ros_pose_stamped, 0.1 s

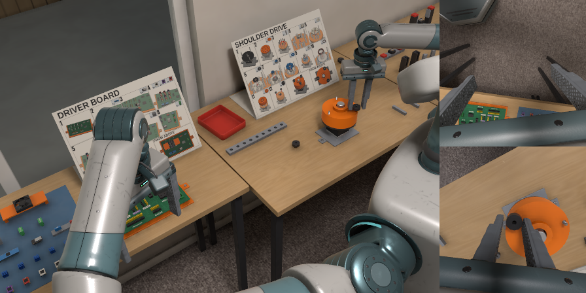R 419 -513 136, 1 -1 -100, 78 63 0, 32. L 447 363 358, 0 0 -100, 0 100 0, 128. Base. Camera -41 654 1046, 52 -54 -66, -77 -64 -8
right_pose: {position: {x: 0.4187, y: -0.5133, z: 0.1362}, orientation: {x: 0.431, y: 0.902, z: -0.002, w: 0.006}}
right_gripper: {position: 0.0324}
left_pose: {position: {x: 0.4465, y: 0.3626, z: 0.3584}, orientation: {x: 0.001, y: -1.000, z: -0.001, w: 0.001}}
left_gripper: {position: 0.1280}
base: {forward: 0.0000, left: 0.0000, turn_left: 0.000}

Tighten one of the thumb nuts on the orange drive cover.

right_pose: {position: {x: 0.4176, y: -0.5095, z: 0.1351}, orientation: {x: 0.105, y: 0.994, z: 0.000, w: 0.000}}
right_gripper: {position: 0.0329}
left_pose: {position: {x: 0.4467, y: 0.3634, z: 0.3581}, orientation: {x: 0.001, y: -1.000, z: 0.000, w: 0.001}}
base: {forward: -0.0001, left: -0.0001, turn_left: 0.000}
